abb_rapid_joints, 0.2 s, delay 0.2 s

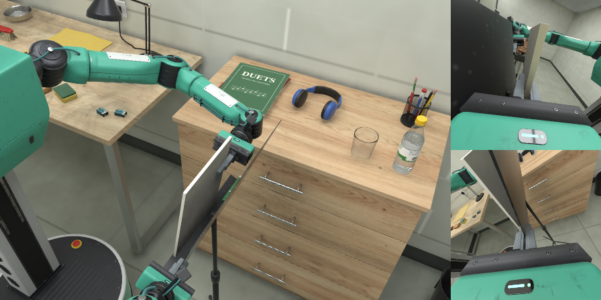R joints 83 26 -92 60 -31 67 -63, 720 -38 151, -18 87 -47, 94 0 -34, 2. L joints 59 52 -61 75 -22 71 -80, 657 244 184, -1 -100 -6, -98 0 18, 8. Torso joints 705. Camera 1061 -453 1015, -35 64 -68, 88 48 0
T_ROB_R: MoveAbsJ [83.0,26.0,-91.5,59.7,-30.5,66.7,-63.1], vmax, fine, tool0;
T_ROB_R: g_MoveTo 1.9;
T_ROB_L: MoveAbsJ [58.6,51.8,-60.9,75.4,-22.1,71.5,-80.3], vmax, fine, tool0;
T_ROB_L: g_MoveTo 7.8;
Set_torso [704.5];

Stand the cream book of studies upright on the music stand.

T_ROB_R: MoveAbsJ [83.0,25.9,-91.5,59.6,-30.5,66.5,-63.0], vmax, fine, tool0;
T_ROB_R: g_MoveTo 0.0;
T_ROB_L: MoveAbsJ [58.2,51.6,-60.9,75.2,-22.0,71.6,-80.4], vmax, fine, tool0;
T_ROB_L: g_MoveTo 47.2;
